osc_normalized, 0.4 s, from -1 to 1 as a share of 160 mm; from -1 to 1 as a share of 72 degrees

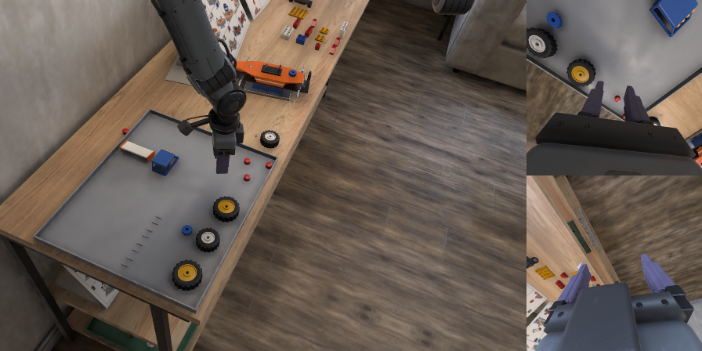R 359 -523 984, 0 0 -100, -94 -34 0, 94. L 67 443 864, 0 0 -100, 88 -47 -1, 38. Base. Camera -526 853 1679, 47 -44 -76, -58 -81 11

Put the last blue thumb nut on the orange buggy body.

[0.000, 0.000, 0.000, 0.000, 0.000, 0.000, -1.00, -0.325, 0.585, -0.150, 0.000, 0.000, 0.000, 0.19, 0.000, 0.000, 0.000]
